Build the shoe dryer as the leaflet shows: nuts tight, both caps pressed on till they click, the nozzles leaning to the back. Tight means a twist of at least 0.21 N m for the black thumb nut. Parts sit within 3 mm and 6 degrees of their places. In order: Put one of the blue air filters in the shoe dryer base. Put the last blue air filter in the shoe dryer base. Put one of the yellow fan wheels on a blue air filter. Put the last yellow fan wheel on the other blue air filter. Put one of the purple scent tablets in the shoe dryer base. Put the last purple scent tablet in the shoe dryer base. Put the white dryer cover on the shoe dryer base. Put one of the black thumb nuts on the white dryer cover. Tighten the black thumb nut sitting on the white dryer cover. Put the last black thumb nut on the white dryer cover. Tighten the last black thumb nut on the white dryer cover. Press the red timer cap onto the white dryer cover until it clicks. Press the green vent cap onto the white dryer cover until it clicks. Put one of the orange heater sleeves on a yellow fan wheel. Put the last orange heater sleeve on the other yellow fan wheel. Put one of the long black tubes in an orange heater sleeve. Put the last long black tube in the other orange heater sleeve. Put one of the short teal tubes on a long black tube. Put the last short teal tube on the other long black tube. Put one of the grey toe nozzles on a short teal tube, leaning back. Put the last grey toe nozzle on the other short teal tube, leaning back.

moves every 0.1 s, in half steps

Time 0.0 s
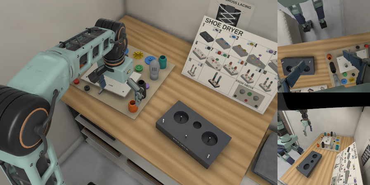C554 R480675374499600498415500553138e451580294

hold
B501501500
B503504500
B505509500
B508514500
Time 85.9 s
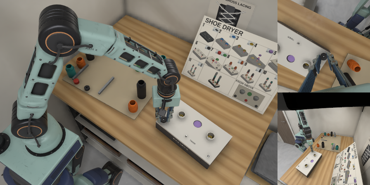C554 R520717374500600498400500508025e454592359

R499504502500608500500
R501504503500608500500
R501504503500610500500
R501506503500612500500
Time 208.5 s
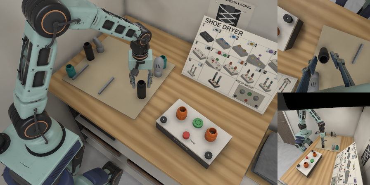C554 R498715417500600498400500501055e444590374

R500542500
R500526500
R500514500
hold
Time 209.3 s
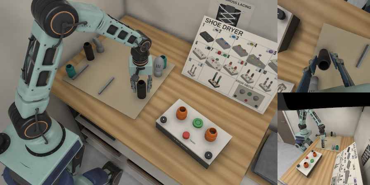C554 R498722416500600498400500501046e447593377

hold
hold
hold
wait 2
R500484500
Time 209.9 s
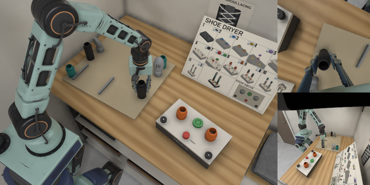C554 R498722416500600498400500501042e447593377

R501466498
R506442494
R513426487
R524416479
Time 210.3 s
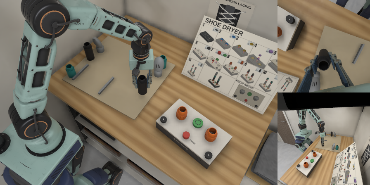C554 R499712416500600499400500501042e442589372

R538414469
R548424459500502500500
R555436451
R562452443
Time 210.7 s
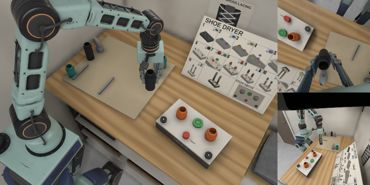C554 R509693406500600499400500502042e440586366

R570470439
R576488439
R580500439498502499500
R577506438
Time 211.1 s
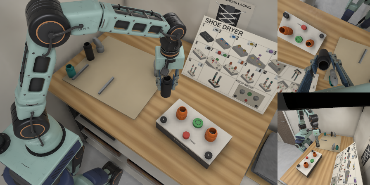C554 R523689395500600499400500502042e448590364

R571508440500502500500
R557512450
R545518461
R527518477
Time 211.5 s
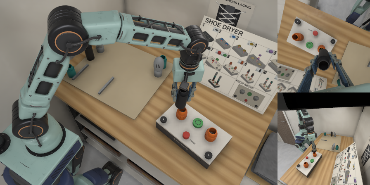C554 R538692381499600499400499503042e458595362

R510516489
R502510494
hold
hold
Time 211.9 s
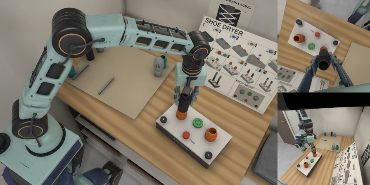C554 R540695380500600499400500503042e459596362

hold
R499504502
R499510502
R500512500
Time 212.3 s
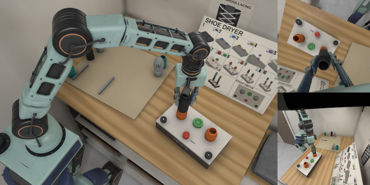C554 R540695380500600498400500503042e459596362

R500512500e499502508
R500516500
R499518502
R500518500
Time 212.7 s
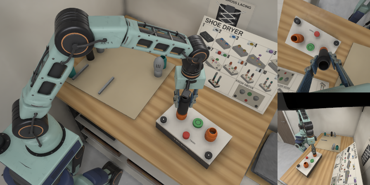C554 R540699380500600498400500503042e460597364

R500514500
R500508500
hold
hold
R500504500500500500515
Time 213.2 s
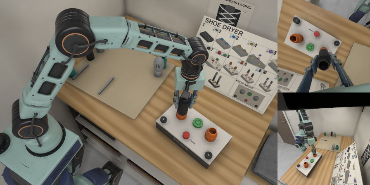C554 R540701380500600498400500503042e460597364

R500504500500500500511
hold
hold
R500490500
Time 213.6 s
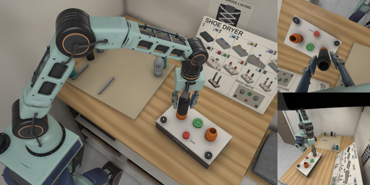C554 R540701380500600498400500503053e461597364

R500474500
R500452500
R500432500
R497426503
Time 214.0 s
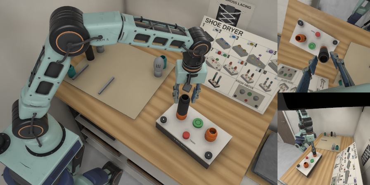C554 R540689380500600499400500503053e458595363

R491432508
R476446521500500500505
R452458541
R432470557500502500500
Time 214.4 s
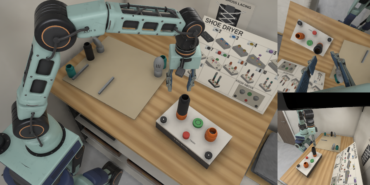C554 R534679385500600499400500503058e451591363

R425480563499502502497
R420486566499502502500
R416488571
R419490569
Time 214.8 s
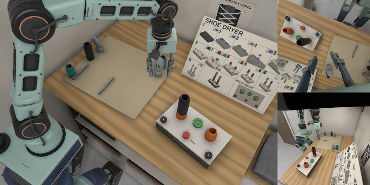C554 R516675400501600498400501505055e438585364

R423496569499502502500
R425502571
R425504571
R426504574502502501500
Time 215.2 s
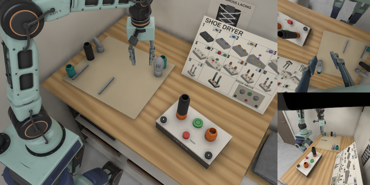C554 R498675418501600498400501506055e431583365

R430504575
R432504576
R431506578499502502500
R431508578
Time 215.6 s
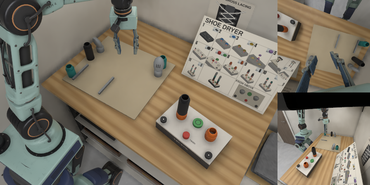C554 R482676435500600498400500508055e428583369

R432512576
R430512573502502501500
R426514574
R425518571
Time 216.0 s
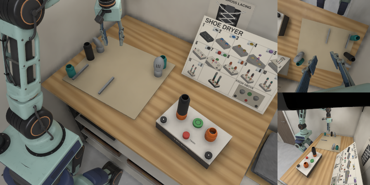C554 R467679452500600498400500509055e427585376

R425522571502502501500
R423524569
R422522566
R424526561500502500500
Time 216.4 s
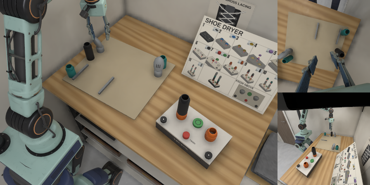C554 R452683465500600498400500510055e426589385

R423534558
R424542556
R427548553502502501500
R439550542
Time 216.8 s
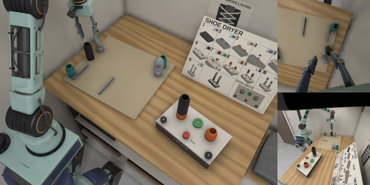C554 R435692478500600497401501511055e423594396

R454552531
R473546518
R489532507
R498518499
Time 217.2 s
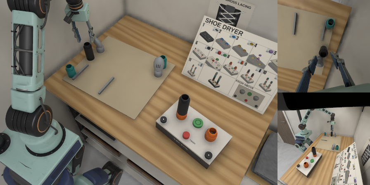C554 R428702482500600498401501511055e422598402

R500508500
hold
hold
hold
R501516498
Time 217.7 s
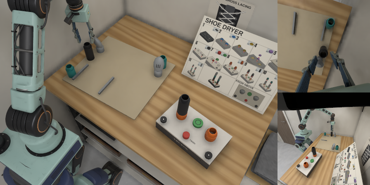C554 R428703482500600498401500511055e422598402

R501534498
R503552499
R501562498
R501558498
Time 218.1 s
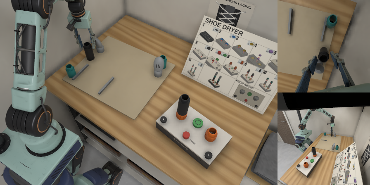C554 R429713482500600498401500511055e423601405

R503548499
R502534501
R500520500
R498510499
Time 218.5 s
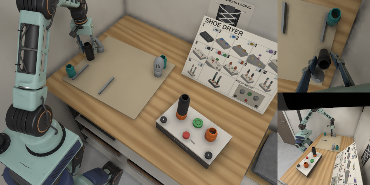C554 R429722482500600498401500511055e424604408

hold
hold
R500498500500500500475
hold
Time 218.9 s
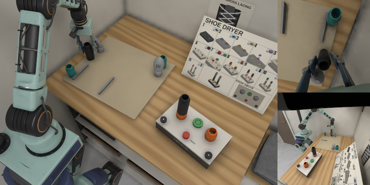C554 R429722482500600498401500511053e424604408

hold
hold
hold
hold
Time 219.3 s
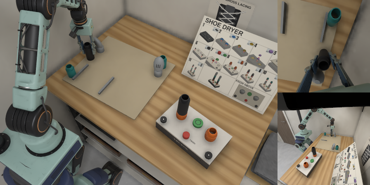C554 R429722482500600498401500511042e424604408

R500482500
R503460499
R508432496
R513414492
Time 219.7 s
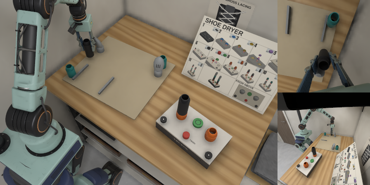C554 R429716482500600498401500511042e423600405

R522404480
R532402469
R542408459
R547416455500502500500
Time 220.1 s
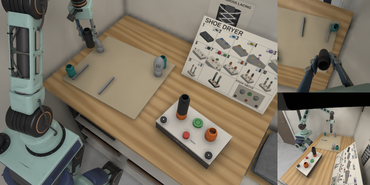C554 R436692475500600499401500511042e423592393

R555424451
R561430447
R565442440497502501500
R570448431
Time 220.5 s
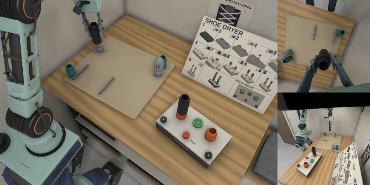C554 R449677463500600499401500513042e423586381

R573456428
R577462429
R579472430
R580476426498502499500
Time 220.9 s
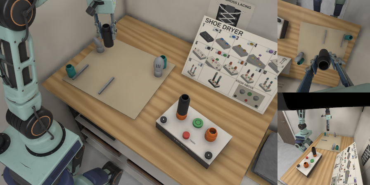C554 R466668447499600499401499513042e424583371

R580480428
R581482431
R580486432
R582490433499502497500
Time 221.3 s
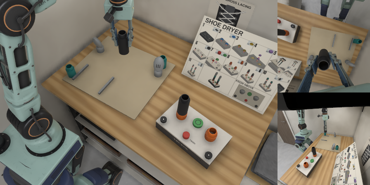C554 R483664431499600499401499514042e425582366

R584494429
R580498428
R581498424
R583496425
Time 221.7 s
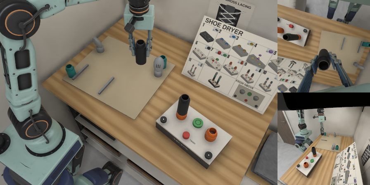C554 R499664417500600499401500514042e430583365

R581498424500502500500
R580502426
R581504424
R582504422
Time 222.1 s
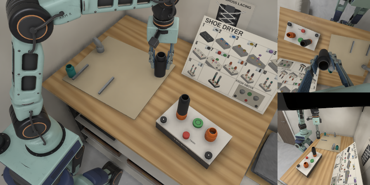C554 R519664398499600499401499515042e439586364

R579506424499502497500
R580510426
R582512427
R583514425
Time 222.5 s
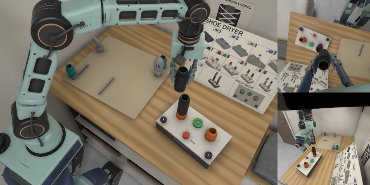C554 R536665381499600499401500516042e451591363

R581520424
R578528427501502498500
R572540434
R565552440499502497500
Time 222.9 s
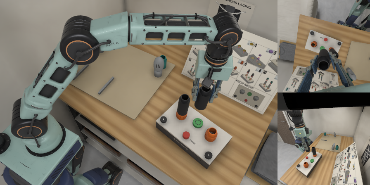C554 R553672365499600499401500517042e466601359

R558564448
R550570458
R536572470
R522566480
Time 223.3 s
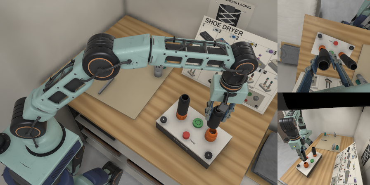C554 R563685356500600498402500517042e477611356

R507548492
R501530498
R500514500500502500500
hold
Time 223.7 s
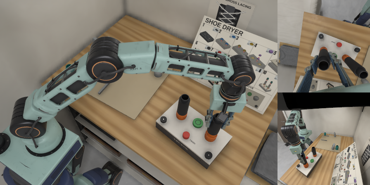C554 R565694354500600498402500518042e478612355

hold
hold
R501504503
R501510504
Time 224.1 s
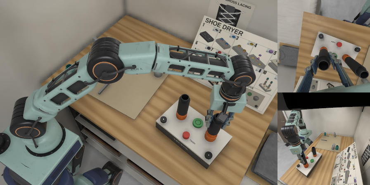C554 R565695354500600499402500518042e478613355

R501512504
R502512501
R501514498
R499516497
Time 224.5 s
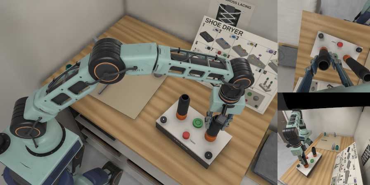C554 R565698354500600498402500518042e479614356

R501516498
R501516498
R500510500
hold
